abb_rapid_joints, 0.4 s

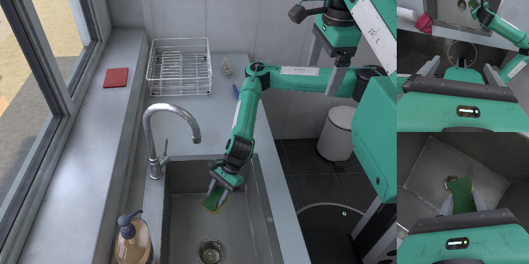R joints 82 25 -95 99 -117 59 -140, 637 12 809, 38 33 -86, 65 -76 0, 46. L joints 141 21 -86 81 137 -115 74, 420 62 1346, 0 0 -100, 0 -100 0, 110. Torso joints 530. Camera 702 608 1708, -1 -72 -69, -100 3 -2
T_ROB_R: MoveAbsJ [82.3,25.5,-94.8,99.0,-117.5,58.7,-139.9], vmax, fine, tool0;
T_ROB_R: g_MoveTo 45.9;
T_ROB_L: MoveAbsJ [140.8,20.8,-85.7,81.5,137.4,-115.2,73.8], vmax, fine, tool0;
T_ROB_L: g_MoveTo 110.0;
Set_torso [529.7];

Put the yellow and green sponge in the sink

T_ROB_R: MoveAbsJ [76.4,19.8,-98.6,86.9,-116.0,54.5,-148.4], vmax, fine, tool0;
T_ROB_R: g_MoveTo 44.6;
